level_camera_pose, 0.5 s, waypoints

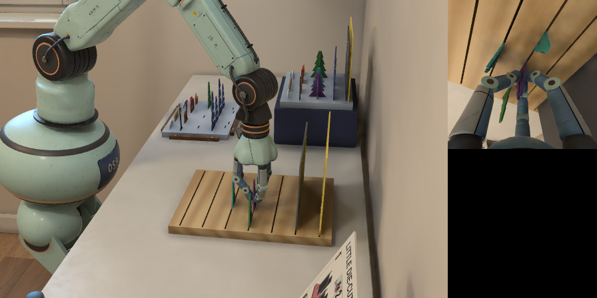R 55 657 1152, 0 100 0, 98 0 -19, 4, tips 0 -11 148, 8 5 148, -8 5 148. Base. Camera 712, -1 43 90, 100 3 0
R514664538500600500598500481004t500500500i500500500m500500500 B500500500

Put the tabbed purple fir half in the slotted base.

R514660538500600500598500481030t500527481i469481472m530481473
